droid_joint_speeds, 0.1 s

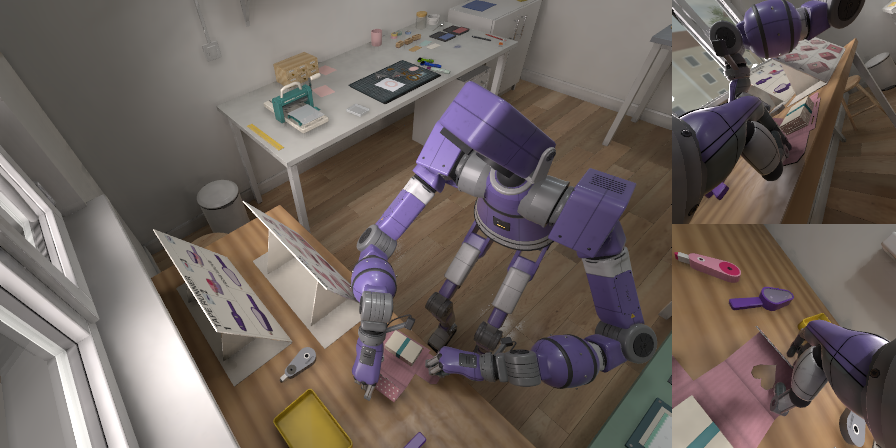R joints 82 14 -40 85 32 -84 17, 619 -40 41, -8 -3 -100, 92 38 -9, 30, tips 16 16 109, 15 78 111, 6 43 75, -10 40 66. L joints 47 41 -30 112 77 -40 -42, 490 56 11, 30 -42 -86, -36 78 -51, 0, tips 21 -44 80, 17 -47 124, 6 -44 74, -10 -40 66. Torso joints 344. Base. Camera 896 188 1001, -47 -50 -73, -66 74 -9

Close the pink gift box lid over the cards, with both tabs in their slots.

[-0.06, 0.06, 0.02, 0.16, -0.01, -0.07, 0.06, 0.54, -0.002, -0.011, 0.018, 0.000, 0.000, 0.000, 0.000, 0.000, 0.000, 0.000, 0.000, 0.000, 0.00, 0.00, 0.00, 0.00, 0.00, 0.00, 0.00, 1.00, 0.000, 0.000, 0.000, 0.000, 0.000, 0.000, 0.000, 0.000, 0.000, 0.000, 0.000, 0.000, 0.000, 0.000, 0.000, 0.00]
